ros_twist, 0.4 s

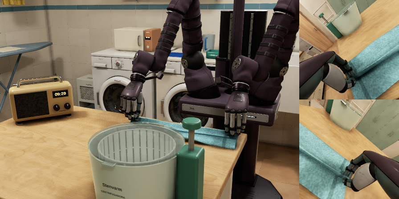R 491 -292 31, 0 0 -100, 100 3 0, 1, tips 15 32 141, 22 48 142, 4 48 141, -12 43 136, -27 46 121. L 479 100 31, 0 0 -100, -100 -2 0, 3, tips 15 -31 140, 21 -48 141, 4 -49 141, -12 -43 136, -28 -46 121. Camera 1571 318 508, -85 -43 -31, -44 90 -2

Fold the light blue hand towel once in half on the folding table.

right_twist: {linear: {x: 0.011, y: -0.002, z: 0.016}, angular: {x: 0.00, y: 0.00, z: 0.00}}
right_gripper: {position: 0.017}
right_thumb: {thumb_x: -0.001, thumb_y: -0.044, thumb_z: 0.005}
right_index: {index_x: -0.001, index_y: 0.044, index_z: 0.004}
right_middle: {middle_x: 0.000, middle_y: 0.032, middle_z: 0.002}
right_ring: {ring_x: 0.000, ring_y: 0.031, ring_z: 0.000}
right_little: {little_x: 0.000, little_y: 0.029, little_z: 0.000}
left_twist: {linear: {x: 0.012, y: 0.000, z: 0.017}, angular: {x: 0.00, y: 0.00, z: 0.00}}
left_gripper: {position: 0.018}
left_thumb: {thumb_x: -0.001, thumb_y: 0.044, thumb_z: 0.006}
left_index: {index_x: 0.001, index_y: -0.041, index_z: 0.005}
left_middle: {middle_x: -0.002, middle_y: -0.034, middle_z: 0.003}
left_ring: {ring_x: 0.000, ring_y: -0.030, ring_z: 0.000}
left_little: {little_x: 0.002, little_y: -0.026, little_z: -0.002}
